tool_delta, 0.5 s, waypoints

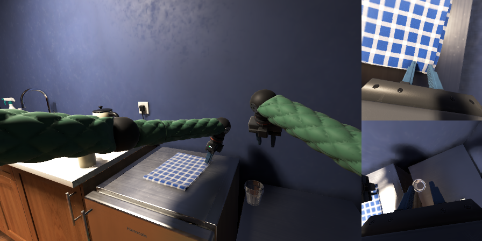R 339 276 692, 29 87 41, 81 0 -58, 39. L 132 442 896, -29 94 17, 52 1 86, 29. Camera 591, -1 24 97, 100 4 0

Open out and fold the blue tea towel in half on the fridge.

L500500503500500500496
